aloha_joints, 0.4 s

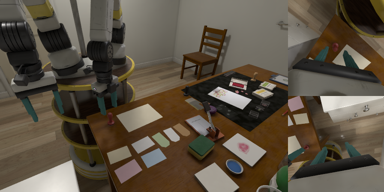R joints 6 17 -9 127 -11 34 -7, 458 -260 172, 0 0 -100, 3 -100 0, 71. L joints -32 35 -4 127 -16 24 69, 436 -35 95, 0 1 -100, -43 90 1, 59. Camera 996 -189 527, -72 43 -55, 51 86 1
[-0.550, 0.610, -0.064, 2.214, -0.279, 0.411, 1.198, 0.54, 0.101, 0.298, -0.151, 2.219, -0.192, 0.597, -0.120, 0.65]

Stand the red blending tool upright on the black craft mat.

[-0.569, 0.742, -0.097, 2.199, -0.289, 0.291, 1.215, 0.54, 0.101, 0.298, -0.151, 2.219, -0.192, 0.597, -0.120, 0.65]
